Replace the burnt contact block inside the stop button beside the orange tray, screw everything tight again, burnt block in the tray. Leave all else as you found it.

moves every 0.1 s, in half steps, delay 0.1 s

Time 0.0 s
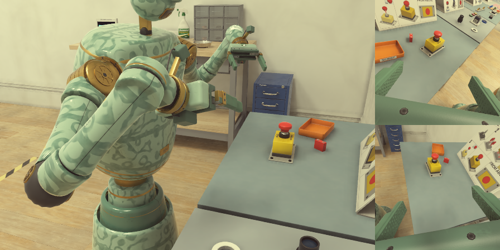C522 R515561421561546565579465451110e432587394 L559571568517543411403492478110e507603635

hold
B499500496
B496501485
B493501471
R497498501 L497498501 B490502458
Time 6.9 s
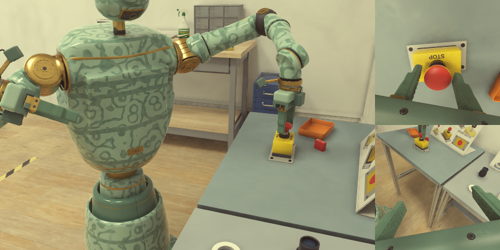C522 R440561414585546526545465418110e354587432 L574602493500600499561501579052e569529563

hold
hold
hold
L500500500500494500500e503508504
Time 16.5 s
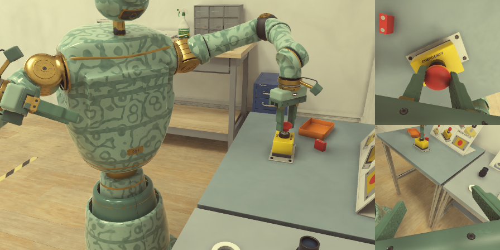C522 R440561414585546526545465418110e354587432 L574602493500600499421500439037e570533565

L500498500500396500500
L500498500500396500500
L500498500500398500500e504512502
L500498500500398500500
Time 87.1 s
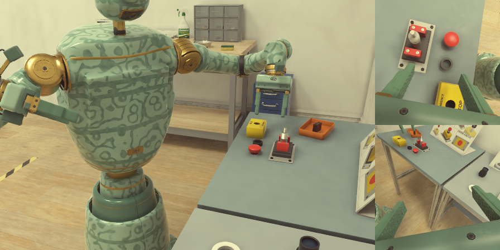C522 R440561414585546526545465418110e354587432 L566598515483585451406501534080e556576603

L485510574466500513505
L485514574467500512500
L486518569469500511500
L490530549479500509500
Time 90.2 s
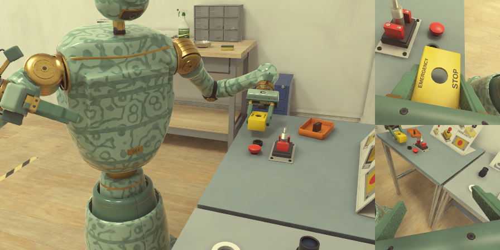C522 R440561414585546526545465418110e354587432 L561609527473562426406500534057e525605612

L525440436
L529450425e577484448
L530460419
L532464415498498499500
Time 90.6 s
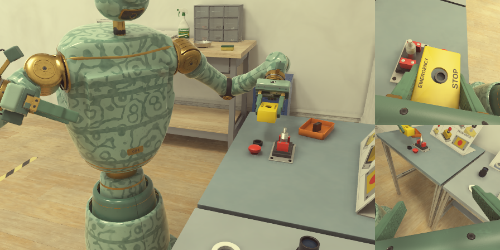C522 R440561414585546526545465418110e354587432 L566596512473562426406500535057e541601603

L532470415
L528492422
L524520434
L515548458
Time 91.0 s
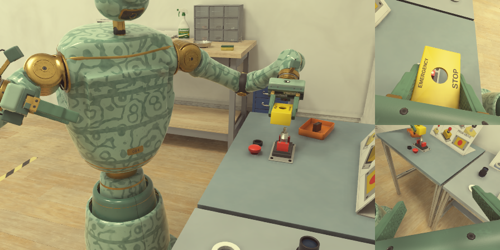C522 R440561414585546526545465418110e354587432 L573593494473562426406500534057e556593592

L506566485
L500562500
L499546502e481528501
L498534499
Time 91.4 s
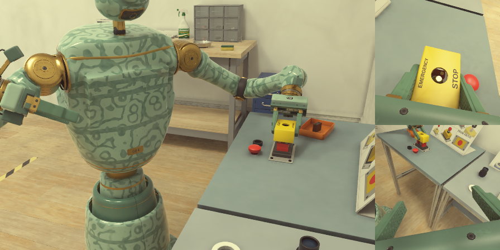C522 R440561414585546526545465418110e354587432 L574605491474561425406500533057e554597590

L498526499
L499518502
L499516502
L499520502
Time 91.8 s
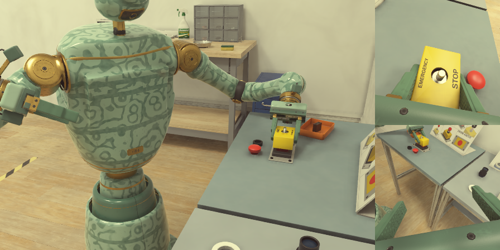C522 R440561414585546526545465418110e354587432 L574610490474561425406501533057e552600589

L499526502
L501516498
L498510499
hold
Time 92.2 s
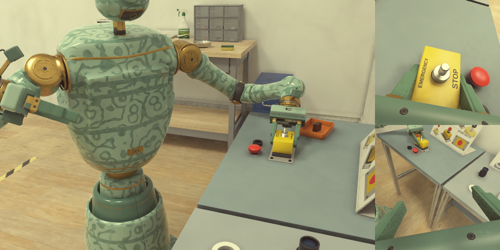C522 R440561414585546526545465418110e354587432 L574614491474561426406500533057e551601590

hold
hold
L499500497500500500520
hold
L500500500
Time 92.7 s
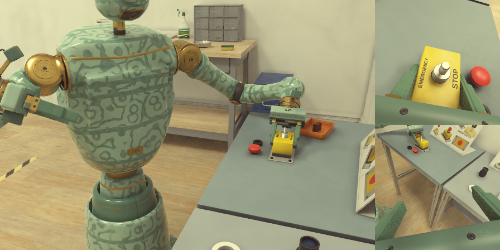C522 R440561414585546526545465418110e354587432 L574614490474561425406500533072e551602590

hold
L499488502
L500468500
L500446500
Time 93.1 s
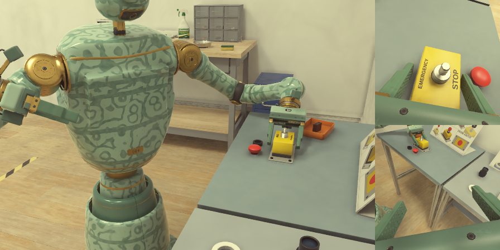C522 R440561414585546526545465418110e354587432 L574614490474561425406500533077e551601590

L499428502503498499500
L494428508512498499497e529458497
L485444515522494501500
L479466518530492500496
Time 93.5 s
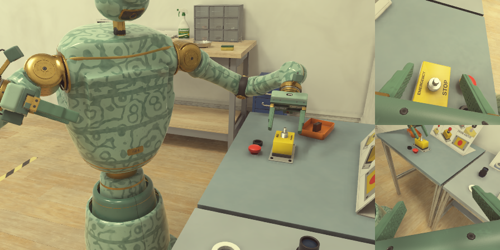C522 R440561414585546526545465418110e354587432 L574600491475564428405499532075e556594589

L478484520533490497500
L479498523533490497497
L479504523533490497500
L479504523533490497496
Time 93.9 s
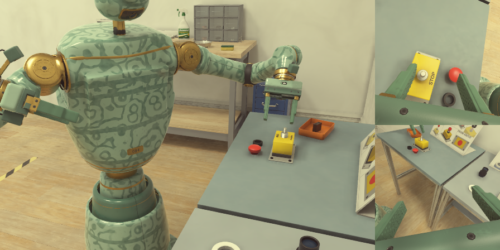C522 R440561414585546526545465418110e354587432 L569596495481580443403494524068e562581590

L479504523532488495500
L479506523532488495497
L479506523532488495500
L482506522531488494496
